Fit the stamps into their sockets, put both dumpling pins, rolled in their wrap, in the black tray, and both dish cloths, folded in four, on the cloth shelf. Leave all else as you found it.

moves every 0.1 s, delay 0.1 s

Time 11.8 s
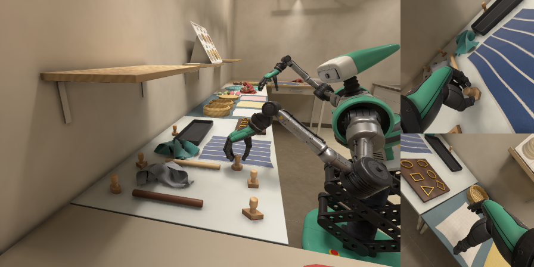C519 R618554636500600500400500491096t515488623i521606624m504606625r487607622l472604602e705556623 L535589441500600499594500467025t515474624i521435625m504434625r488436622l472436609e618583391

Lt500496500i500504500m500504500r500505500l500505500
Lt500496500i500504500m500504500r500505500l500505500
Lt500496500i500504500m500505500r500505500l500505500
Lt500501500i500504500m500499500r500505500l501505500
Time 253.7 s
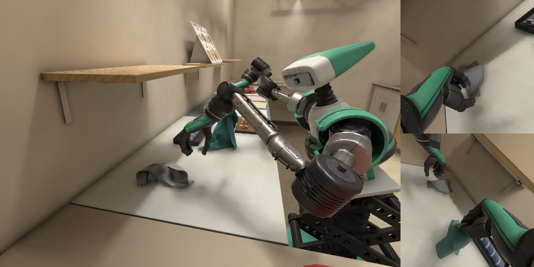C519 R532553482484599495405483474000t515537625i523550626m503552626r487547622l473549610e593543564 L497573418500600500597500474032t515477624i521430625m504430625r487430621l472427609e561560345

R503483500e500493496 L502482499500500501500e502489502
R503479499500500501500e501490495 L502479499e502486503
R501476499e501487494 L501476500e501485505
R500474500e502484493 L500474500e502482505
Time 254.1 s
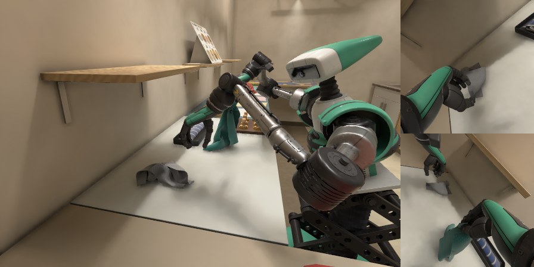C519 R532546482483598496405482473000t515537625i523550626m503552626r487547622l473549610e593541563 L498566418499600500597501474032t515477624i521430625m504430625r487430621l472427609e561556346

R501478500e504483495 L501478500500500500500e504481503
R501480500e505483496 L501480500e505481502
R500480500e505483496 L500481500e504481503
R500481500e506483496 L500482500e504482503
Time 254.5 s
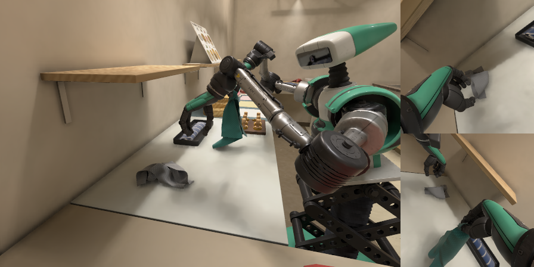C519 R533536482483598495405482474000t515537625i523550626m503552626r487547622l473549610e594533560 L498555418499600500597501474032t515477624i521430625m504430625r487430621l472427609e562547348

R500481500e506483496 L500481500e504481503
R500480500e506482496 L500479500e504480503
R500480500e505482496 L500479500e504480503
R500481500e505483496 L500481500e504482503
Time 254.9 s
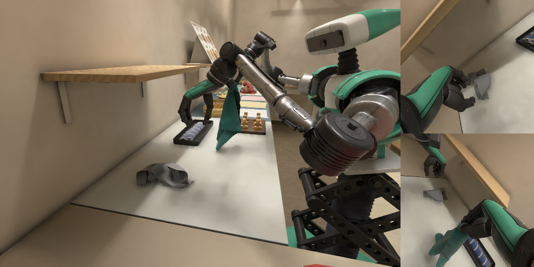C519 R533527482483598495405482473000t515537625i523550626m503552626r487547622l473549610e597525558 L498547418499600500597501474032t515477624i521430625m504430625r487430621l472427609e564539349

R500481500e505483496 L500481500e504482503
R499480500e505483496 L500481501e504481503
R500480500e504483496 L500481500e504481503
R500481500e504484496 L500481500e503483503
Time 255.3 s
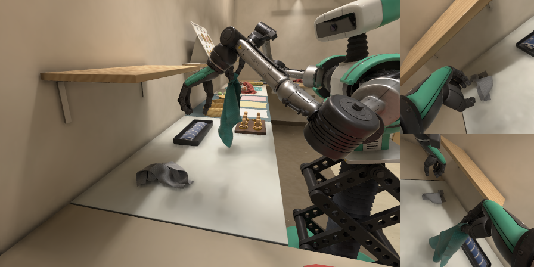C519 R532518482483598495405482474000t515537625i523550626m503552626r487547622l473549610e599518557 L498538418499600500597501474032t515477624i521430625m504430625r487430621l472427609e565530351

R500483501e503485496 L500483500e503484504
R499482501e503485495 L499482500e503484504
R499481500e503485495 L500481500e503483505
R500481500e503485494 L500482500e503483505
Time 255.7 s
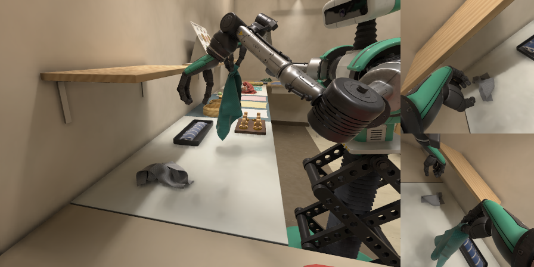C519 R532510483483598495405482474000t515537625i523550626m503552626r487547622l473549610e600511555 L497530418499600500597501474032t515477624i521430625m504430625r487430621l472427609e567523352

R500484500e503487495 L500485500e503484504
R499490500500501499500e502491496 L500489501500500499500e502489504
R499496500e500499495 L499495500e500497505
R499499501500500500500e499504497 Le500502504
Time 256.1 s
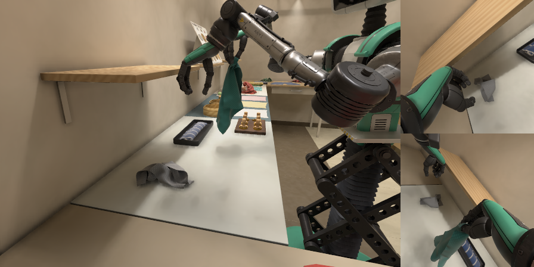C519 R532504482483598495405483474000t515537625i523550626m503552626r487547622l473549610e602505553 L497523418500600500597500474032t515477624i521430625m504430625r487430621l472427609e568517354

hold
hold
hold
L501498500
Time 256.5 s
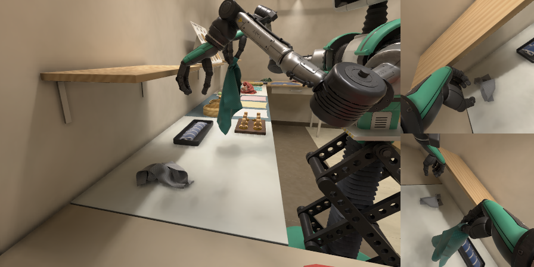C519 R531504483483599495405483474000t515537625i523550626m503552626r487547622l473549610e601507552 L497524418500600500597500475032t515477624i521430625m504430625r487430621l472427609e568517355

hold
hold
hold
hold
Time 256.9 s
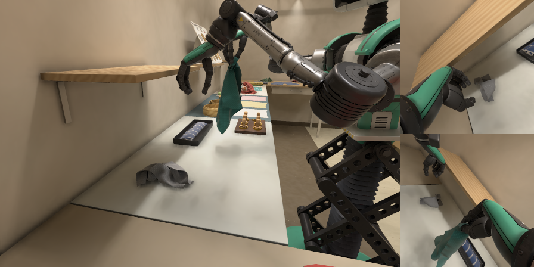C519 R532504483483598495405483474000t515537625i523550626m503552626r487547622l473549610e601506552 L497523418500600500597500474032t515477624i521430625m504430625r487430621l472427609e568517355

hold
hold
hold
hold
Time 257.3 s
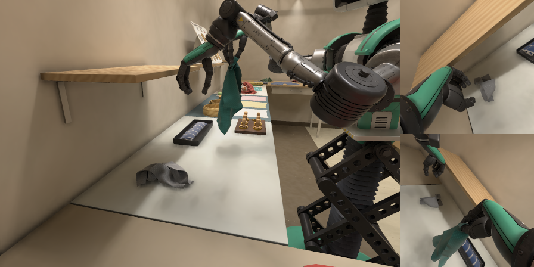C519 R532504483483598495405483474000t515537625i523550626m503552626r487547622l473549610e601506552 L497523418500600500597500475032t515477624i521430625m504430625r487430621l472427609e568517355

hold
hold
hold
hold
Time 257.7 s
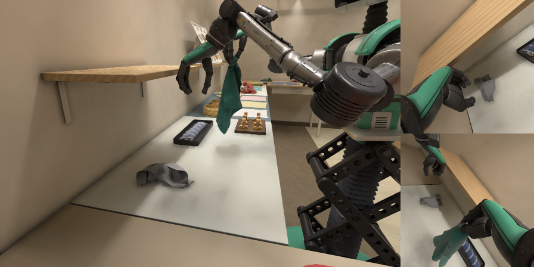C519 R532504483483598495405483474000t515537625i523550626m503552626r487547622l473549610e601506552 L497523418500600500597500475032t515477624i521430625m504430625r487430621l472427609e568517355

hold
hold
hold
hold
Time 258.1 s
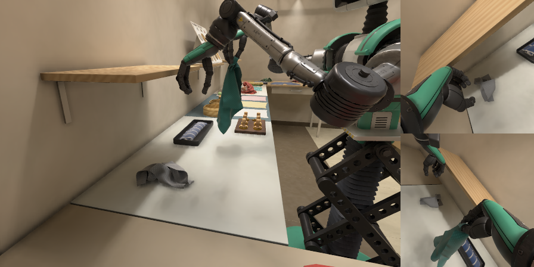C519 R532504483483598495405483474000t515537625i523550626m503552626r487547622l473549610e601506552 L497523418500600500597500475032t515477624i521430625m504430625r487430621l472427609e568517355

hold
hold
hold
hold
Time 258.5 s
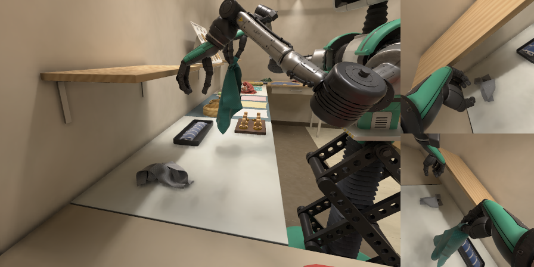C519 R532504483483598495405483474000t515537625i523550626m503552626r487547622l473549610e601506552 L497523418500600500597500475032t515477624i521430625m504430625r487430621l472427609e568517355

hold
hold
hold
hold
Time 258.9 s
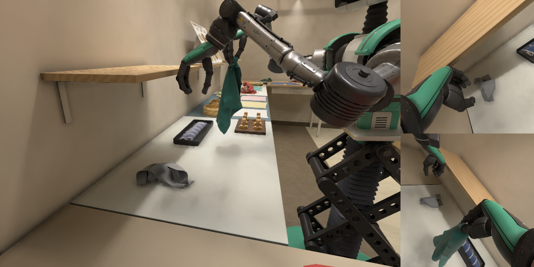C519 R532503483483598495405483474000t515537625i523550626m503552626r487547622l473549610e601506552 L497523418500600500597500475032t515477624i521430625m504430625r487430621l472427609e568517355

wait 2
R500499500500499500500
R500499500500497500500
R501499501500495500500
R501499502500493500500
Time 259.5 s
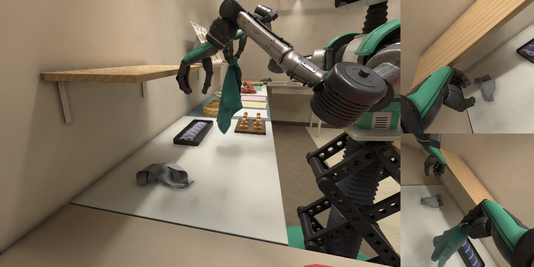C519 R532503483483598495406483472000t515537625i523550626m503552626r487547622l473549610e602507552 L497523418500600500597500475032t515477624i521430625m504430625r487430621l472427609e568517355

R501499502500491500500
R501499502500489500500
R502499503500488500500
R503500503500487500500
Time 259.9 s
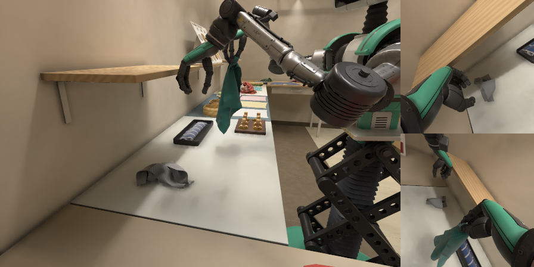C519 R532503483484599493410483460000t515537625i523550626m503552626r487547622l473549610e603508553 L497523418500600500597500475032t515477624i521430625m504430625r487430621l472427609e568517355

R503500503500487500500
R502499502499487500500
R501499502500487500500
R501499503500487500500
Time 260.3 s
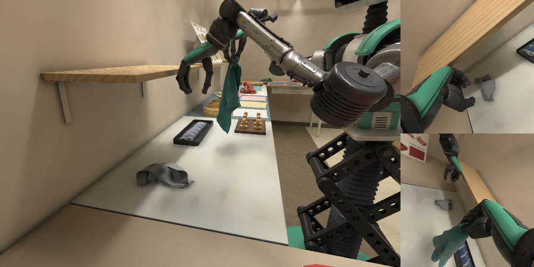C519 R533503484486598490420483443000t515538625i523550626m503551626r487547622l473549610e604510554 L497523418500600500597500475032t515477624i521430625m504430625r487430621l472427609e568517355

R502499503500487500500
R502499503500487500500
R502499503500487500500
R502500503500487499500
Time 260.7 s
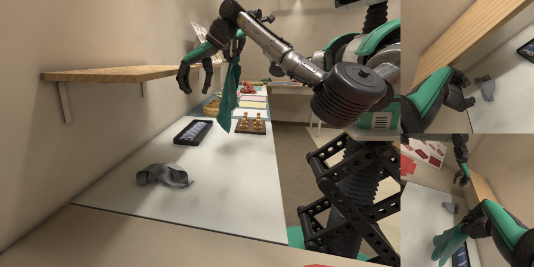C519 R534503486488598488433483428000t515538625i523550626m503551626r487547622l473549610e604511554 L497523418500600500597500475032t515477624i521430625m504430625r487430621l472427609e568517355

R502501502500488499500
R503500502500488500500
R503499502500490500500
R502499501500492500500
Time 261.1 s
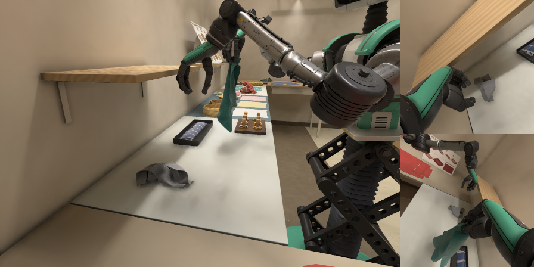C519 R535503487491599486448483417000t515538625i523550626m503551626r487547622l473549610e603512552 L497523418500600500597500475032t515477624i521430625m504430625r487430621l472427609e568517355

R501499501500494500500
R500499501500497500500
hold
hold
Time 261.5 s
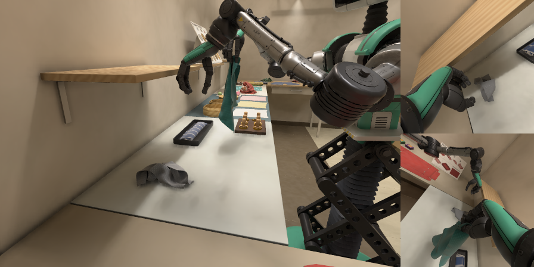C519 R535503487492599485455483412000t515539625i523551626m503550625r487547622l473549610e602512551 L497523418500600500597500475032t515477624i521430625m504430625r487430621l472427609e568517355

hold
hold
hold
hold
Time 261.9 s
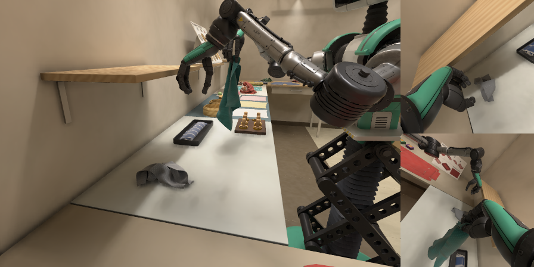C519 R535503487492599485455483412000t515539625i523551626m503550625r487547622l473549610e602512551 L497523418500600500597500475032t515477624i521430625m504430625r487430621l472427609e568517355

hold
hold
hold
hold
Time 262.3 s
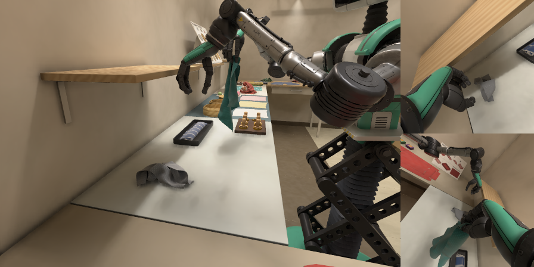C519 R535503487492599485455483412000t515539625i523551626m503550625r487547622l473549610e602512551 L497523418500600500597500475032t515477624i521430625m504430625r487430621l472427609e568517355

hold
hold
hold
hold
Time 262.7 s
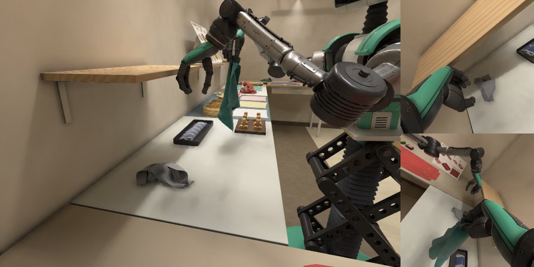C519 R535503487492599485455483412000t515539625i523551626m503550625r487547622l473549610e602512551 L497523418500600500597500475032t515477624i521430625m504430625r487430621l472427609e568517355

hold
hold
hold
hold
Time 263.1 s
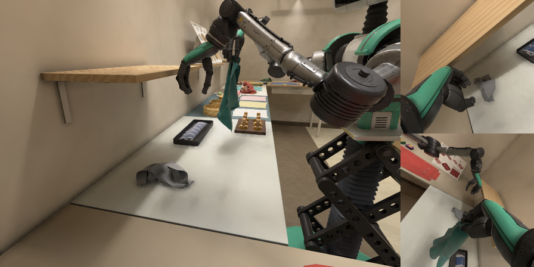C519 R535503487492599485455483412000t515539625i523551626m503550625r487547622l473549610e602512551 L497523418500600500597500475032t515477624i521430625m504430625r487430621l472427609e568517355

hold
hold
hold
hold
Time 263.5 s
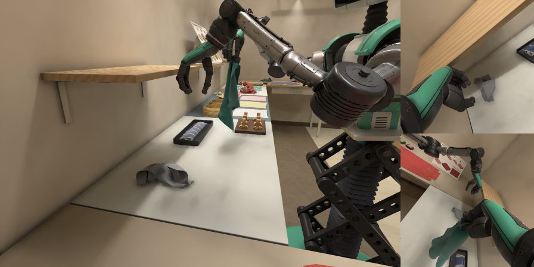C519 R535503487492599485455483412000t515539625i523551626m503550625r487547622l473549610e602512551 L497523418500600500597500475032t515477624i521430625m504430625r487430621l472427609e568517355

hold
hold
hold
hold
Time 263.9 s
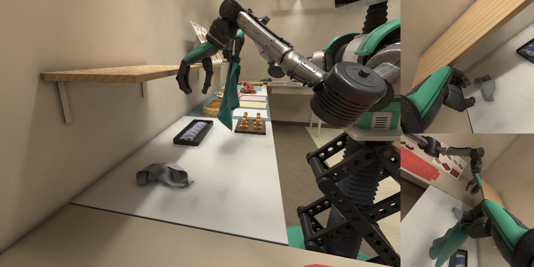C519 R535503487492599485455483412000t515539625i523551626m503550625r487547622l473549610e602512551 L497523418500600500597500475032t515477624i521430625m504430625r487430621l472427609e568517355

hold
hold
hold
hold
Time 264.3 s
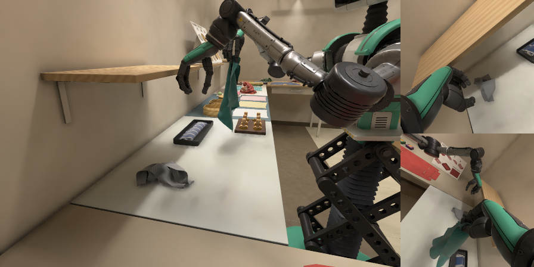C519 R535503487492599485455483412000t515539625i523551626m503550625r487547622l473549610e602512551 L497523418500600500597500475032t515477624i521430625m504430625r487430621l472427609e568517355

hold
hold
hold
hold
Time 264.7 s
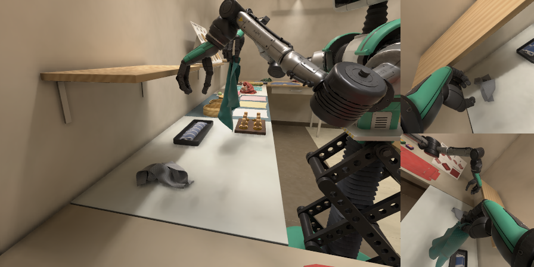C519 R535503487492599485455483412000t515539625i523551626m503550625r487547622l473549610e602512551 L497523418500600500597500475032t515477624i521430625m504430625r487430621l472427609e568517355

hold
hold
hold
hold
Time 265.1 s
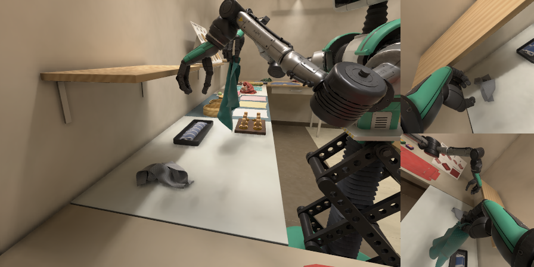C519 R535503487492599485455483412000t515539625i523551626m503550625r487547622l473549610e602512551 L497523418500600500597500475032t515477624i521430625m504430625r487430621l472427609e568517355

hold
hold
hold
hold
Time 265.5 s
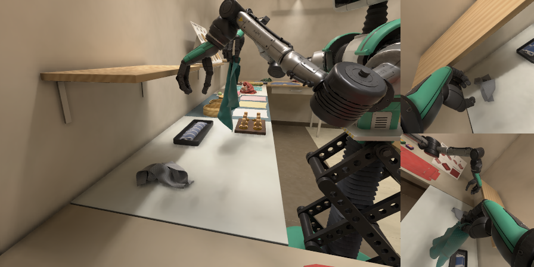C519 R535503487492599485455483412000t515539625i523551626m503550625r487547622l473549610e602512551 L497523418500600500597500475032t515477624i521430625m504430625r487430621l472427609e568517355

hold
hold
hold
hold
